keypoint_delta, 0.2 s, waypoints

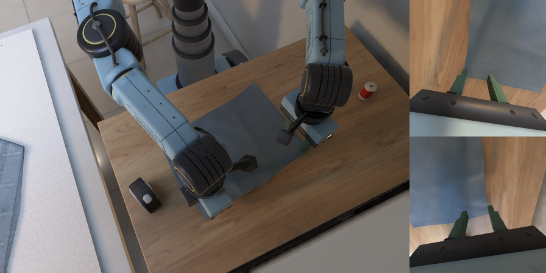R -24 650 163, -1 100 0, 54 1 -84, 45. L 182 651 301, 0 100 1, -54 -1 84, 45. Camera 685, -4 90 43, 100 4 0

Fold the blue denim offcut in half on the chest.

R500501500502501501500501500 L500500500501500500500500499
